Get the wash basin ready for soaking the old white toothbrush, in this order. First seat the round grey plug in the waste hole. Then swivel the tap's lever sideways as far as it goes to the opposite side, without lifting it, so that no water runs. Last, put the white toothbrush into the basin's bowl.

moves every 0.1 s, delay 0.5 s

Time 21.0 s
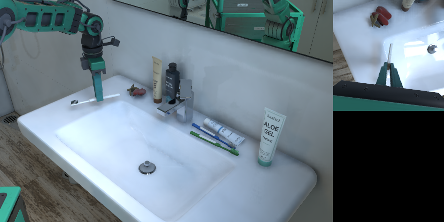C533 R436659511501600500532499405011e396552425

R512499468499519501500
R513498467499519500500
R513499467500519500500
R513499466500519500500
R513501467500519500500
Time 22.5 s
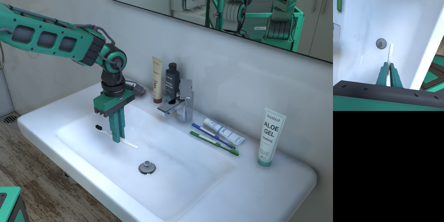C533 R461670461500600499437499422011e404544394

R499525499
R498516500
R499506500
hold
R499499501
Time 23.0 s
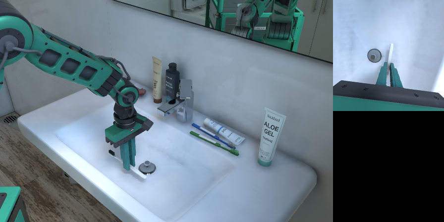C533 R467694455500600499431499428011e417551397

hold
hold
hold
R499499500500500500519
hold
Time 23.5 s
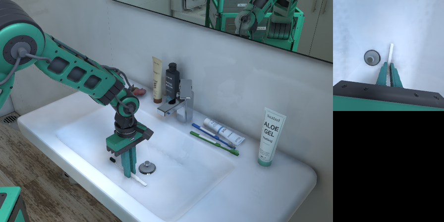C533 R467697455500600499431499427011e419553398

hold
hold
R499493500
R499483500
R498470499500500499506
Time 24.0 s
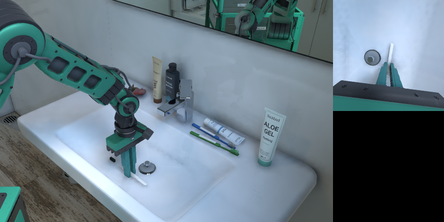C533 R467697455500600499431499427030e419553398

R497459497
R495450496500500500511
R494447495
R493447495500500501509
R493451495
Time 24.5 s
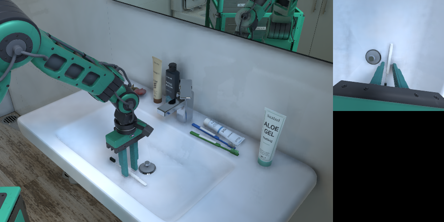C533 R467689455501600499431500427036e416551397

R495461495500500500504
R496470497
R497482498
R498492499
hold
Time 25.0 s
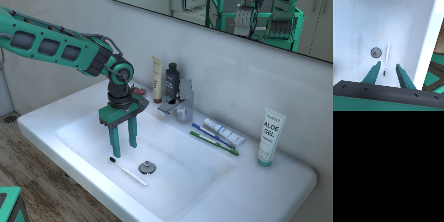C533 R464665453500600499431500427056e400541390

hold
hold
hold
hold
hold
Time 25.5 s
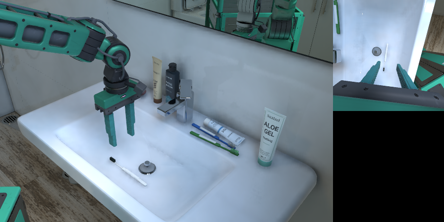C533 R464657452501600499431500427060e395539388

hold
hold
hold
hold
hold
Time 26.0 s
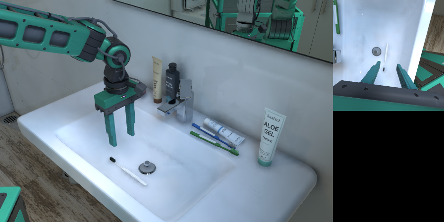C533 R463657452501600499431500427060e395539388

hold
hold
hold
hold
hold
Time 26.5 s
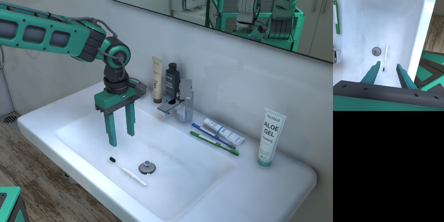C533 R463657452501600499431500427060e395539388

hold
hold
hold
hold
hold
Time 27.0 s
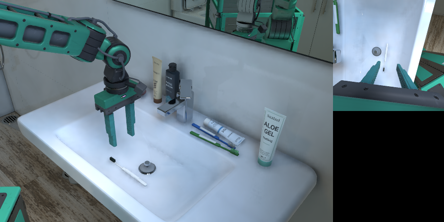C533 R463657452501600499431500427060e395539388

done
